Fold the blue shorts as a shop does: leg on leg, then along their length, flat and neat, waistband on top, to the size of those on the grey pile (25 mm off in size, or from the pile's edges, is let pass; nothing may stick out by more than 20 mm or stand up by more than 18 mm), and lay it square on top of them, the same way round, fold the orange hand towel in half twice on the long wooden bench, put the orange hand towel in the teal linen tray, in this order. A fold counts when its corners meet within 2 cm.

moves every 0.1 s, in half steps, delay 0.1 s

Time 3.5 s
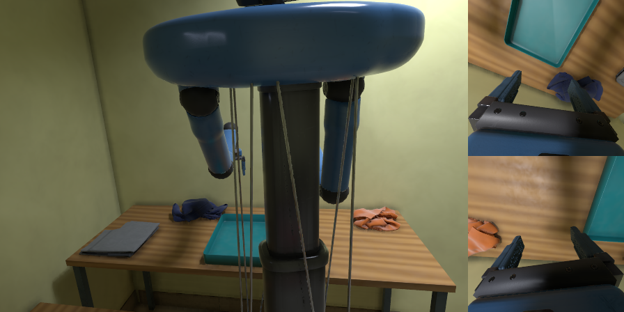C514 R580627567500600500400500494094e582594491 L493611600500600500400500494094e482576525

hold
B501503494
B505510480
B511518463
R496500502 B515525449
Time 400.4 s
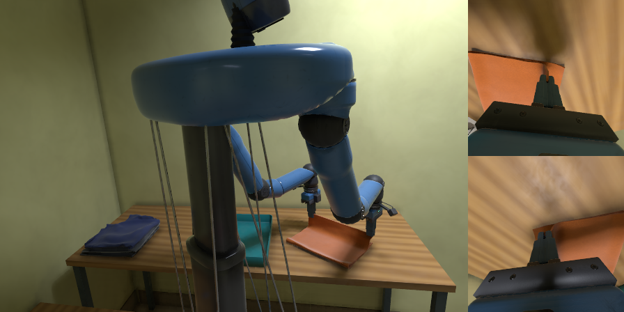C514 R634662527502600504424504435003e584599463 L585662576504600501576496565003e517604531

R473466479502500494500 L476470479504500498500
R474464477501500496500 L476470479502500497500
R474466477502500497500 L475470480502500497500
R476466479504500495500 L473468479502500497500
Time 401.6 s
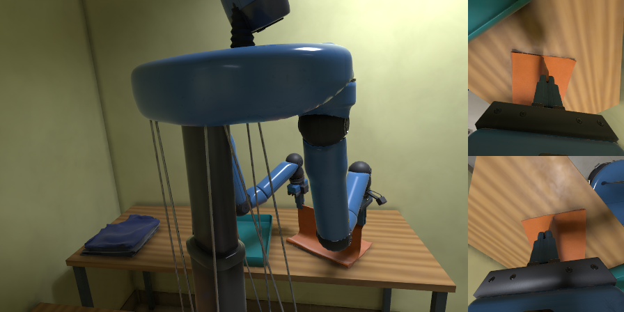C514 R617640513512598513425517436003e567610445 L568642562513599510575483564003e498612516

R471472475504500495500 L473474476504500495500
R474474475504500495500 L473476476504500495500
R477478477502500494500 L474480477504500495500
R481480482502500494500 L478482483504500495500
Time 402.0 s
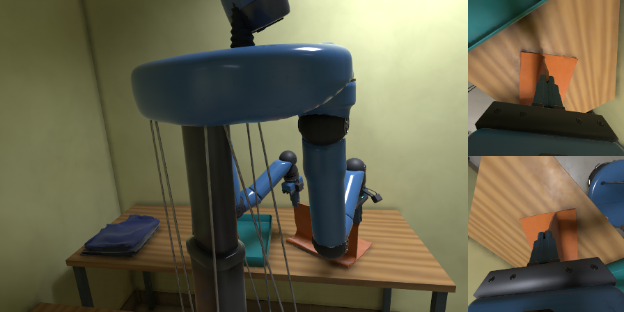C514 R611634507516598516426522437003e562612439 L562636556517598513574478564003e491613512

R485488486 L484488488
R492492491 L491494493503500500500
R498496496500500500500 L497496498
hold
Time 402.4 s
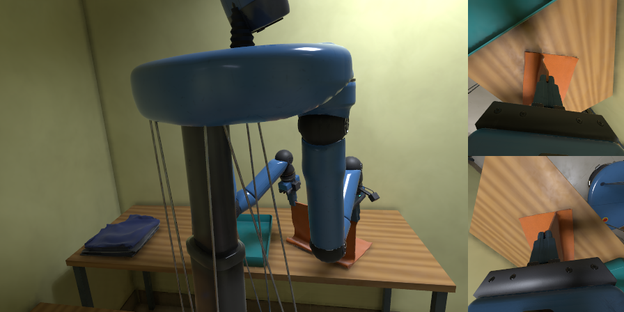C514 R608632505518597516426524437003e560613436 L559634554519597515574476563003e487614509

L499500502
R500500500
hold
hold
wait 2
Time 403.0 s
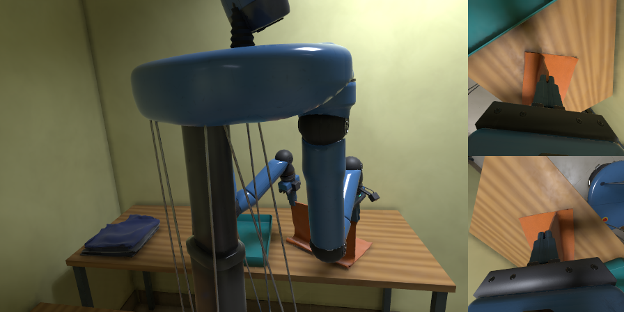C514 R608632505517597517426524437003e560613436 L559634554519597515574476563003e487614509

hold
R498496499501500498500 L498496499
R497492498 L497494498501500498500
R494484495502500497500 L495488496502500497500
R489478494504500495500 L492482494502500497500
R485476490504500495500 L490476490504500495500
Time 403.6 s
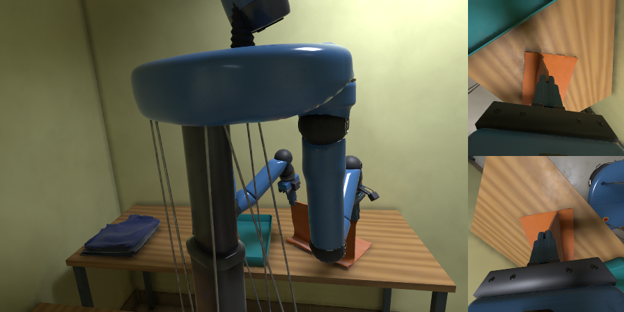C514 R607630504518597518426525437003e559613435 L558633553520597516573475563003e486614509

R484474488504502495500 L487474487504500495500
R482474484504502495500 L484476488504500495500
R481478482504500495500 L484480488504500495500
R478482483505500494500 L483484486505500494500
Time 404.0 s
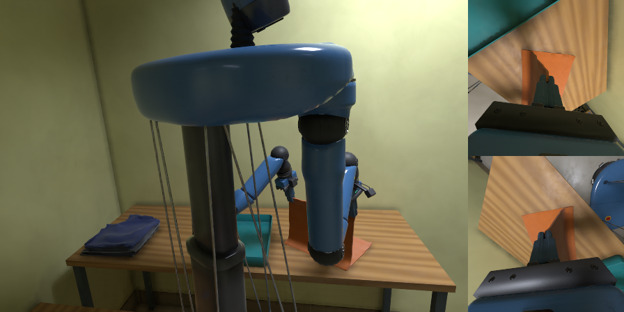C514 R604625502522595520427530439003e557613433 L556628551523596518572471562003e483614507

R476486481505500494500 L481486485505500494500
R476488481504500495500 L479488481504500495500
R476492481504500498500 L479490481504500495500
R479494481504500498500 L481494482
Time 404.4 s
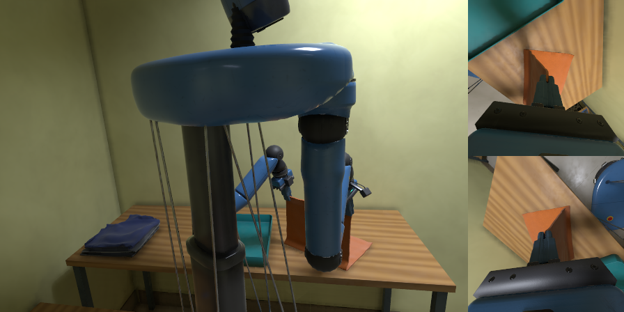C514 R599621498526594524428535440003e554614427 L552624548527594521571466561003e477614504

R481496482502500497500 L484496485502500497500
R486498489 L490496490
R492498494501500498500 L492498494501500498500
hold
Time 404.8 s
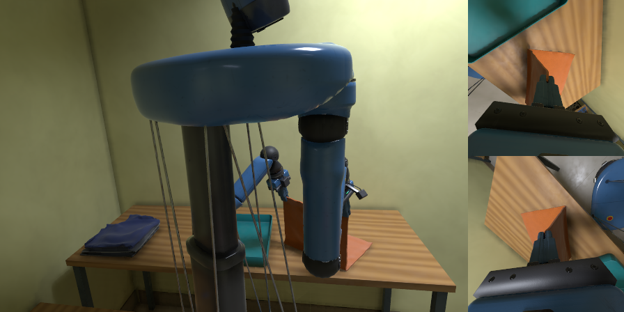C514 R595620494527593526429537441003e551614422 L548623544529593523570463561003e472613501

R498500499 L498500499
hold
hold
hold
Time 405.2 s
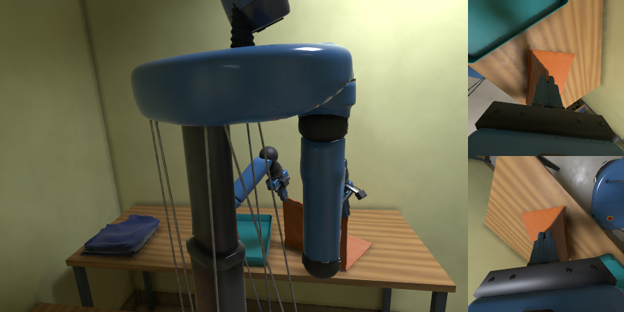C514 R594620494528593526429538441003e551614421 L548623544529593523570463561003e471613501

hold
hold
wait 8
R504500501 L502500504
R509500505 L507500508
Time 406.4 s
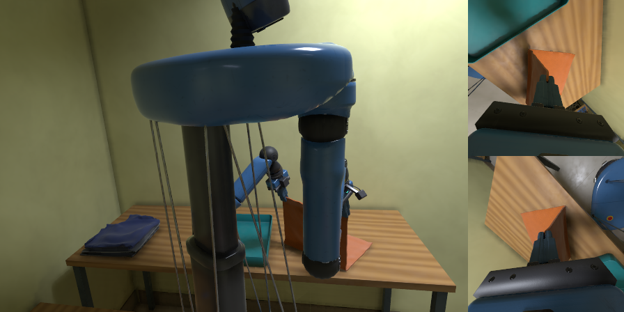C514 R594620494528593526429538441003e551614421 L548623544529593523570463561003e471613501

R516500512 L515500514
R524502519497500500500 L521502519499500502500
R530506523496500502500 L527504524498500503500
R530508526498500503500 L530504526498498503500
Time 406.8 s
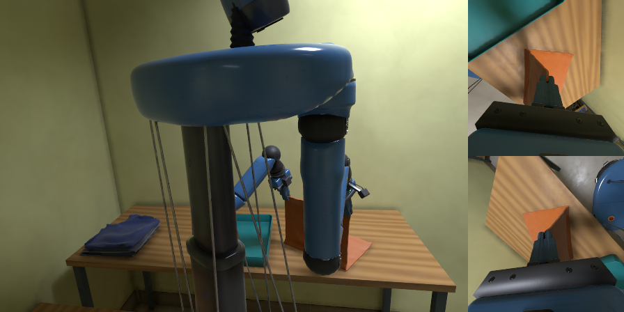C514 R598621497527593525429536440003e552614425 L551624547529593522571464561003e475614502

R532508527498500503500 L529504528498498503500
R532510527498498503500 L526506525498500503500
R531512525498498503500 L526506523498500503500
R529514525498500503500 L527506524498500503500
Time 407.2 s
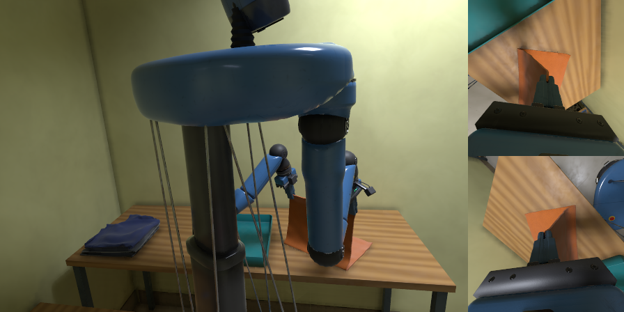C514 R605623502524594523428533439003e557613433 L557625552526594520571467562003e484614507

R529516525496500502500 L527510524498500503500
R529518525495500503500 L526516523496500505500
R527522524496500505500 L524520521496500505500
R526524523496500505500 L524522521496500505500
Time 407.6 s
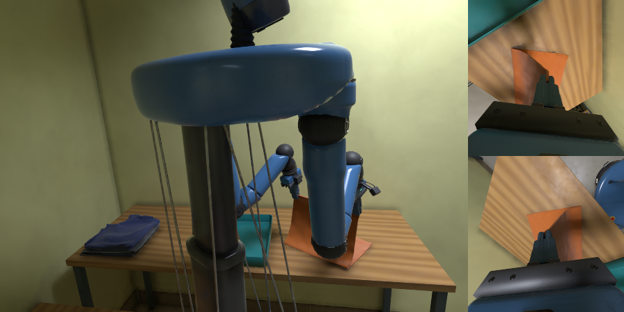C514 R612627509521596520427528438003e562612439 L563628558523596517572472563003e491613512

R524526521496500505500 L522524520496500505500
R522526520496500505500 L519528518496500505500
R521526519496500505500 L519532518498500503500
R522528517495500503500 L519532518498500503500
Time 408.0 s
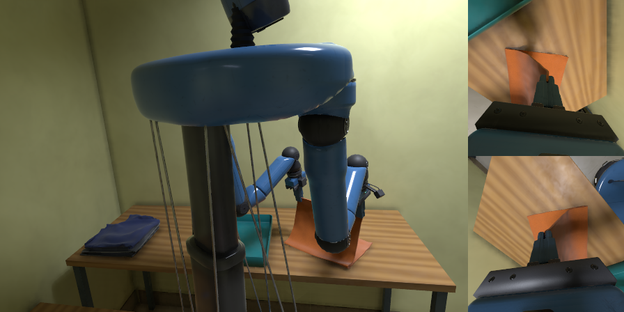C514 R616633513517597517426524437003e566611444 L568633562519597514573476564003e496613515

R520528516496500502500 L515528517496500505500
R516526512498500503500 L512526514
R511518509 L508518509499500502500
R505510504 L505510504499500502500
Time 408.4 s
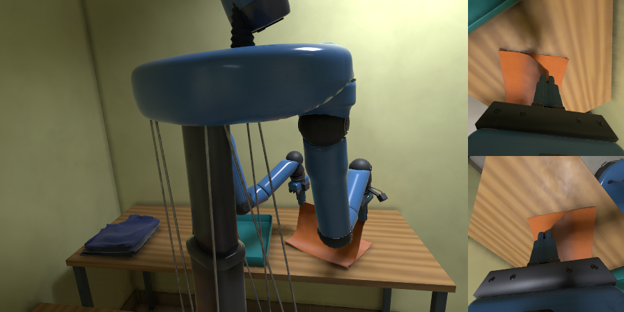C514 R621639517514598514426520436003e569609447 L571640566517598512574479564003e499612517

hold
hold
hold
hold
L500500500
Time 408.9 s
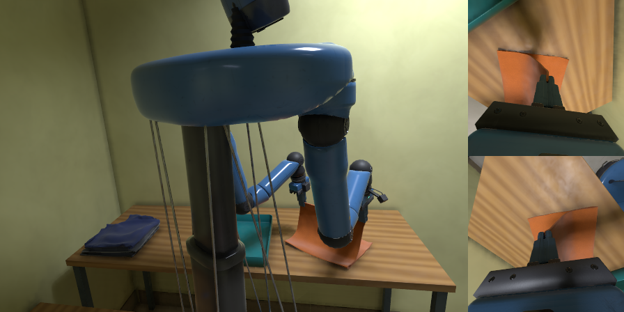C514 R621640517514598514426520436003e569609448 L572642566516598512574480564003e500612518

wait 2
R500500500
R503502502499500502500 L502502501
R506506505 L505506504499500502500
R511514509498500503500 L508514506498500503500
